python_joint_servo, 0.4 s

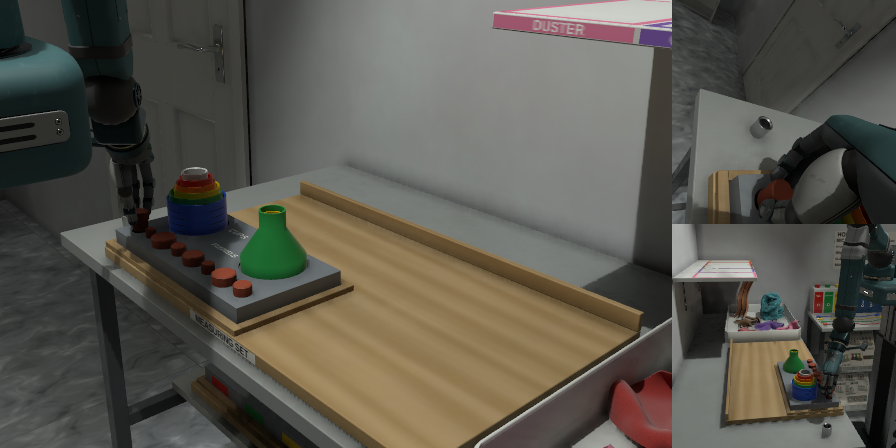R joints -50 62 109 -30 1, 390 412 81, 1 2 -100, 66 75 2, 21, tips 15 29 124, 21 63 125, 4 66 125. Torso joints 842. Base. Camera -62 -587 477, 61 71 -37, 76 -65 1
arm.servo_j([-0.867, 1.084, 1.903, -0.516, 0.016])
arm.gripper.move(0.021)
arm.move_thumb(0.015, 0.029, 0.124)
arm.move_index(0.021, 0.063, 0.125)
arm.move_middle(0.004, 0.066, 0.125)
torso.move(0.842)
base.move(0.000, 0.000, 0.000)

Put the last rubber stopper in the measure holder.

arm.servo_j([-0.869, 1.087, 1.896, -0.502, 0.018])
arm.gripper.move(0.006)
arm.move_thumb(0.015, 0.036, 0.122)
arm.move_index(0.020, 0.058, 0.124)
arm.move_middle(0.004, 0.064, 0.124)
